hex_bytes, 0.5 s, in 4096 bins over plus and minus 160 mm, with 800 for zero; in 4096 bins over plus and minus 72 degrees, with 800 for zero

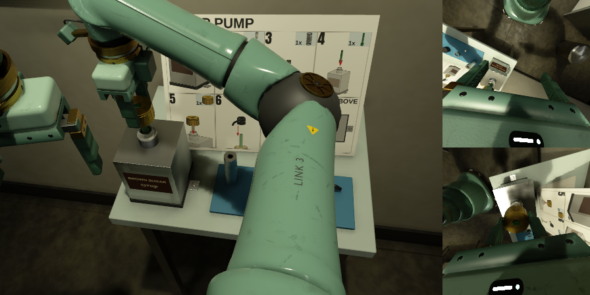R -167 457 437, 0 100 0, 16 0 99, 48. L -232 359 250, 0 100 0, -99 0 -10, 110. Camera 696, -4 79 61, 100 6 0

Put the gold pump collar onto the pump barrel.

7F98028338008008009D8800800800800800800000
